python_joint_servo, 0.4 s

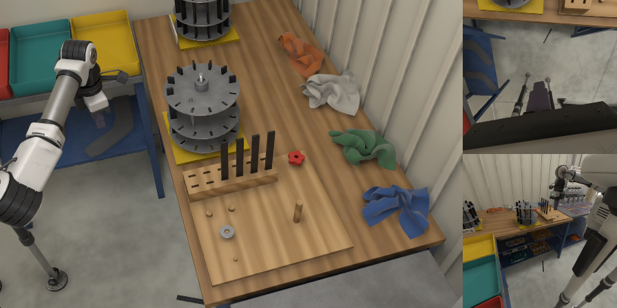R joints 56 113 -59 124 -53 100 49, 550 84 1070, 0 0 -100, 47 -88 0, 0. Torso joints 574. Base. Camera 833 -814 1987, 4 64 -77, 100 -7 0
arm.servo_j([0.980, 1.976, -1.038, 2.163, -0.933, 1.741, 0.863])
arm.gripper.move(0.000)
torso.move(0.574)
base.move(0.000, 0.000, 0.000)

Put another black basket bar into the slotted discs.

arm.servo_j([0.980, 1.979, -1.036, 2.160, -0.930, 1.743, 0.861])
torso.move(0.531)
